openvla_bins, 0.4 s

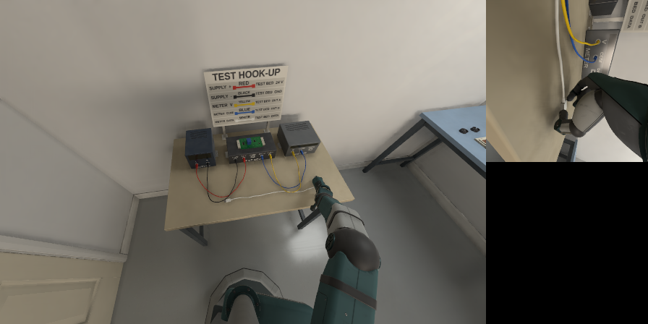R 454 133 912, 70 21 68, -30 -79 54, 14, tips 18 27 106, 17 67 108, 6 44 75. Base. Head 100 56. Camera 832, 0 -57 -82

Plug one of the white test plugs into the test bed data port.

129 129 129 128 128 128 37 128 128 128 128 128 128 128 128 128 128 128 128 128 128
